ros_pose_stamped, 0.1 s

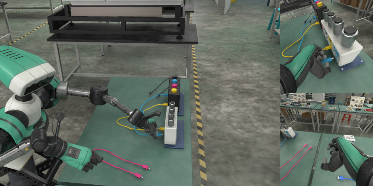R 492 -294 1045, 11 53 -84, 98 -21 0, 19, tips 17 23 106, 17 71 107, 6 44 74, -10 41 66, -22 39 60. L 704 121 854, 41 -5 -91, 0 -100 5, 3, tips 18 -33 106, 19 -57 108, 6 -45 62, -10 -43 55, -22 -42 51. Base. Camera 795 -1056 1754, -13 87 -48, 99 13 -3
right_pose: {position: {x: 0.4917, y: -0.2939, z: 1.0452}, orientation: {x: -0.746, y: -0.602, z: -0.220, w: 0.179}}
right_gripper: {position: 0.0188}
right_thumb: {thumb_x: 0.0168, thumb_y: 0.0234, thumb_z: 0.1065}
right_index: {index_x: 0.0169, index_y: 0.0706, index_z: 0.1073}
right_middle: {middle_x: 0.0058, middle_y: 0.0440, middle_z: 0.0743}
right_ring: {ring_x: -0.0098, ring_y: 0.0405, ring_z: 0.0660}
right_little: {little_x: -0.0216, little_y: 0.0389, little_z: 0.0600}
left_pose: {position: {x: 0.7038, y: 0.1215, z: 0.8538}, orientation: {x: 0.977, y: 0.005, z: 0.211, w: 0.026}}
left_gripper: {position: 0.0026}
left_thumb: {thumb_x: 0.0179, thumb_y: -0.0334, thumb_z: 0.1065}
left_index: {index_x: 0.0186, index_y: -0.0571, index_z: 0.1078}
left_middle: {middle_x: 0.0063, middle_y: -0.0450, middle_z: 0.0622}
left_ring: {ring_x: -0.0099, ring_y: -0.0427, ring_z: 0.0554}
left_little: {little_x: -0.0220, little_y: -0.0419, little_z: 0.0505}
base: {forward: 0.0000, left: 0.0000, turn_left: 0.000}

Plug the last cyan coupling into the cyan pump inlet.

right_pose: {position: {x: 0.4915, y: -0.2938, z: 1.0454}, orientation: {x: -0.746, y: -0.602, z: -0.220, w: 0.179}}
right_thumb: {thumb_x: 0.0175, thumb_y: 0.0236, thumb_z: 0.1060}
right_index: {index_x: 0.0172, index_y: 0.0707, index_z: 0.1075}
right_middle: {middle_x: 0.0057, middle_y: 0.0440, middle_z: 0.0744}
right_little: {little_x: -0.0214, little_y: 0.0389, little_z: 0.0601}
left_pose: {position: {x: 0.7102, y: 0.1216, z: 0.8544}, orientation: {x: 0.977, y: 0.005, z: 0.213, w: 0.026}}
left_gripper: {position: 0.0000}
left_thumb: {thumb_x: 0.0189, thumb_y: -0.0374, thumb_z: 0.1045}
left_index: {index_x: 0.0196, index_y: -0.0511, index_z: 0.1048}
left_middle: {middle_x: 0.0063, middle_y: -0.0448, middle_z: 0.0629}
left_ring: {ring_x: -0.0101, ring_y: -0.0422, ring_z: 0.0558}
left_little: {little_x: -0.0214, little_y: -0.0414, little_z: 0.0514}
